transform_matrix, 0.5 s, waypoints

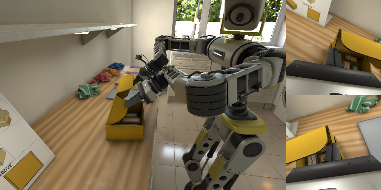R 501 -96 172, 73 -6 -68, -12 -99 -4, 2. L 495 116 171, 80 7 -60, 12 -99 4, 2. Base. Camera 448 740 487, -2 -92 -40, -100 1 2
right matrix: 0.668 -0.124 0.734 0.501 -0.114 -0.991 -0.063 -0.096 0.735 -0.042 -0.676 0.172; gripper: 0.002
left matrix: 0.594 0.115 0.796 0.495 0.100 -0.993 0.069 0.116 0.798 0.039 -0.601 0.171; gripper: 0.002
base: 0.000 0.000 0.000

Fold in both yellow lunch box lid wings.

right matrix: 0.603 -0.121 0.788 0.494 -0.112 -0.992 -0.066 -0.098 0.790 -0.048 -0.612 0.162; gripper: 0.000
left matrix: 0.524 0.116 0.844 0.490 0.108 -0.992 0.070 0.114 0.845 0.054 -0.532 0.160; gripper: 0.000
